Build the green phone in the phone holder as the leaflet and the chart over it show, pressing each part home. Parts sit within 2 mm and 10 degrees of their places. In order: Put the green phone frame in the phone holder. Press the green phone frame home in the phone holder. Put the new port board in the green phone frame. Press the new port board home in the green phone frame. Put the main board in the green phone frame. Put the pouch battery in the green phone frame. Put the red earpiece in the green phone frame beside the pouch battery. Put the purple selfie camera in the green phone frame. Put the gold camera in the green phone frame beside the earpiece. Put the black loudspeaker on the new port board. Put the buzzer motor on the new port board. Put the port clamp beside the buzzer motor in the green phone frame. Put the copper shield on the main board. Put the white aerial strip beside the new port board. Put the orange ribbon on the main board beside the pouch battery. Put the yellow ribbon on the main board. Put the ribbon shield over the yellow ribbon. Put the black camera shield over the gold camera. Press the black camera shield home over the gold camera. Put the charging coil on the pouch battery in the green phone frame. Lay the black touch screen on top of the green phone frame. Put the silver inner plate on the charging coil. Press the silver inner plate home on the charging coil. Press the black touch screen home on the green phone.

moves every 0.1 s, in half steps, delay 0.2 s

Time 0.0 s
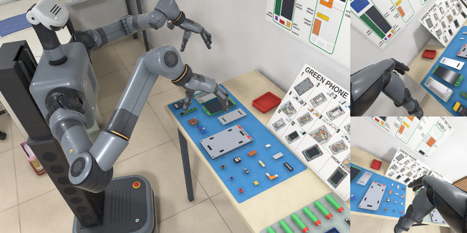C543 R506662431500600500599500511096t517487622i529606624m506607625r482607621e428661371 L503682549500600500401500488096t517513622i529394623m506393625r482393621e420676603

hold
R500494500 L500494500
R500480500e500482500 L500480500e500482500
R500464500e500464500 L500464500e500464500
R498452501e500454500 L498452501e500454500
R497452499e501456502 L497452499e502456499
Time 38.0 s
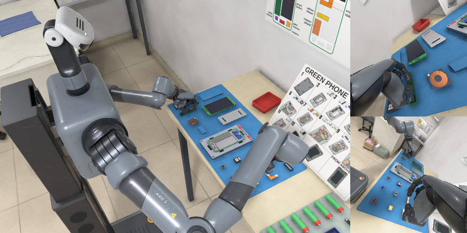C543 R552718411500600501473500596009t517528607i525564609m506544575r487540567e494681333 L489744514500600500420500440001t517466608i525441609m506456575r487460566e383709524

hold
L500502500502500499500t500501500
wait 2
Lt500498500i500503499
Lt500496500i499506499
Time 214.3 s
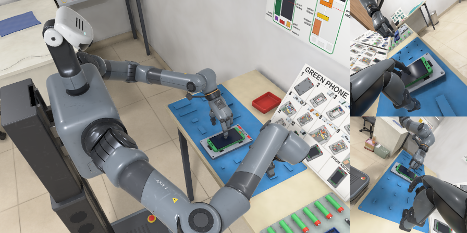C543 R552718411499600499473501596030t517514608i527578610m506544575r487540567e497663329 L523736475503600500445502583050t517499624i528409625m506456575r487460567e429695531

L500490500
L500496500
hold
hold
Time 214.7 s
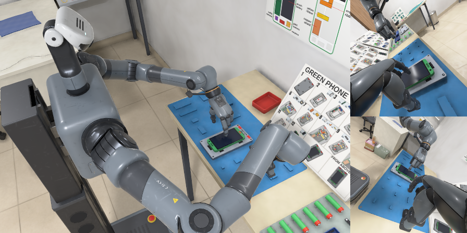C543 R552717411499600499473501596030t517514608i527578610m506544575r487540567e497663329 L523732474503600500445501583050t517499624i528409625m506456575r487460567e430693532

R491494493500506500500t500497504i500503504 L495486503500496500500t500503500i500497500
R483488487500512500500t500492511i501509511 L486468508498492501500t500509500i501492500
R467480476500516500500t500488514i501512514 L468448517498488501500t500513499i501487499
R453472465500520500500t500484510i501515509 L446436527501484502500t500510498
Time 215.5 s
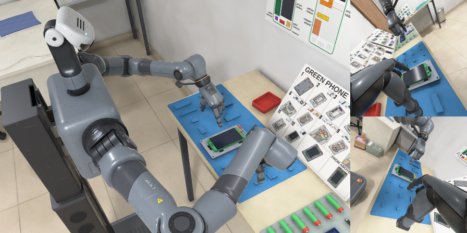C543 R544712403500600499489501599059t517496623i528598625m506544575r487540567e486648319 L512719480502600500435501576070t517512622i529395624m506456575r487460567e419690539

R468482477498518501500 L407470544499486503500
R484490484501512502500 L424474533499488503500e413504494
R495496491501506502500 L456480517503492501500e462596441
L482490509503496501500e513658390
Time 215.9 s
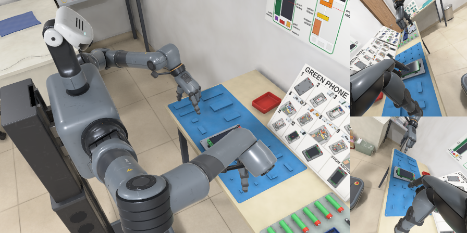C543 R533706396500600499505501600071t517488622i529606624m506544575r487540567e474620321 L490711490502600500427501568071t516513622i529395624m506456575r487460567e395683546

L489498509501494502500e541660357
L490498511e552624353
L489498509500496504500e558586359
L489500504e549552391
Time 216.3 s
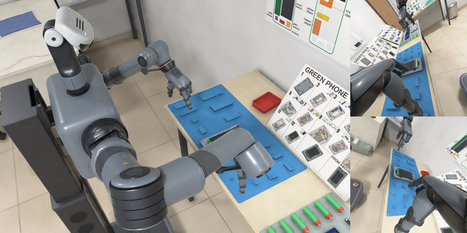C543 R532705395499600500507500600071t517487622i529606624m506544575r487540567e473617323 L484708493502600500423501564071t516513622i529395624m506456575r487460567e393709526

Le527522447
L499500498501500502500
hold
hold
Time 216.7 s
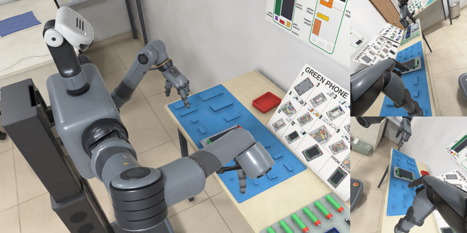C543 R532705395499600500507500600071t517487622i529606624m506544575r487540567e473617322 L482708494500600500422501563071t516513622i529395624m506456575r487460567e401721504

hold
hold
hold
hold
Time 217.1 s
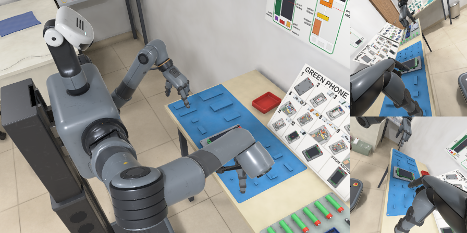C543 R532705395499600500507500600071t517487622i529606624m506544575r487540567e473617322 L482708494500600500422500563071t516513622i529395624m506456575r487460567e402721504

hold
hold
hold
hold
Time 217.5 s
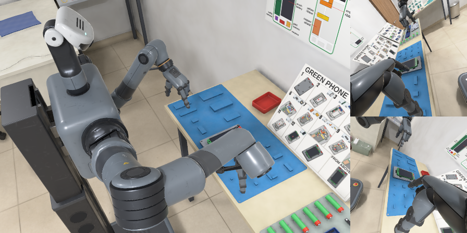C543 R532705395499600500507500600071t517487622i529606624m506544575r487540567e473617322 L482708494500600500422500563071t516513622i529395624m506456575r487460567e402721504

hold
hold
hold
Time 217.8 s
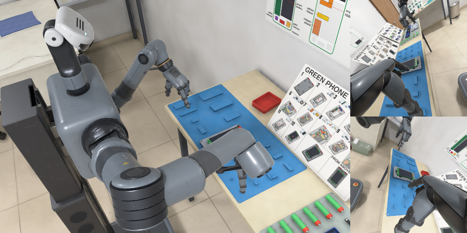C543 R532705395499600500507500600071t517487622i529606624m506544575r487540567e473617322 L482708494500600500422500563071t516513622i529395624m506456575r487460567e402721504

hold
hold
hold
hold
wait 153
done
